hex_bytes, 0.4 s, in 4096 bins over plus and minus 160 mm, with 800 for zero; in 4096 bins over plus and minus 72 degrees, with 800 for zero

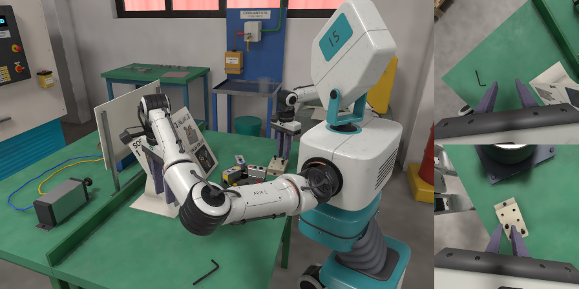R 274 630 1215, 0 100 0, -61 0 80, 24. L -158 498 742, 0 100 0, -63 0 78, 50. Base. Camera 697, -1 42 91, 100 2 0

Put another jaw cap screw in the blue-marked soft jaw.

7E77FE8C88008047E1FFF8008008008008008009CB800800800
